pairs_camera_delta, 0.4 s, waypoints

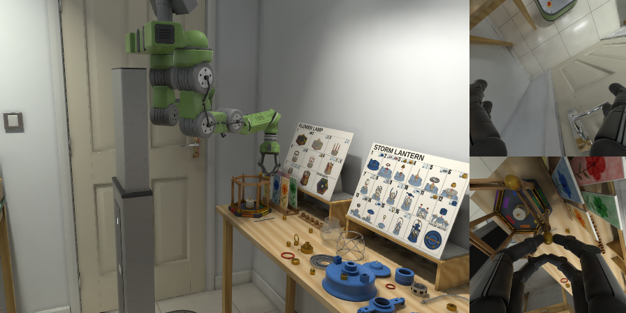R 157 78 1805, -4 100 3, 99 4 -13, 11, tips 18 -12 146, 18 15 146, -18 5 146, -18 -6 146. L -157 -113 2220, -2 98 20, -99 -4 13, 126, tips 18 96 131, 18 -96 133, -18 -97 133, -18 96 132. Base. Camera 1431, 2 -98 -20

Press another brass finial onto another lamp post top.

R: position x=-3 y=+1 z=+7 grip=-11 thumb thumb_x=+0 thumb_y=+12 thumb_z=-5 index index_x=+0 index_y=-18 index_z=-8 middle middle_x=+0 middle_y=-16 middle_z=-8 ring ring_x=+0 ring_y=+16 ring_z=-8 | L: position x=+0 y=+0 z=+0 grip=-1 index index_x=+0 index_y=-1 index_z=-1 middle middle_x=+0 middle_y=+0 middle_z=+0 ring ring_x=+0 ring_y=+0 ring_z=+0 | base forward=+0 left=+0 turn_left=+0.0
